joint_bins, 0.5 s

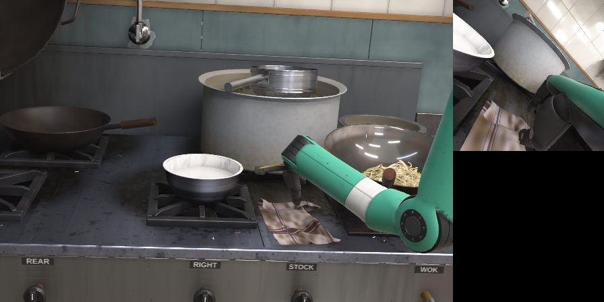R joints 16 6 93 -48 -56 46, 633 -296 862, 14 -42 -90, 57 -71 42, 24, tips 22 27 153, 22 89 155, 9 54 93. Camera -270 1067 1442, 62 -73 -29, -75 -66 6

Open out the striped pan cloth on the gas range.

124 138 123 139 100 113 17 128 135 127 129 121 127 128 128 126
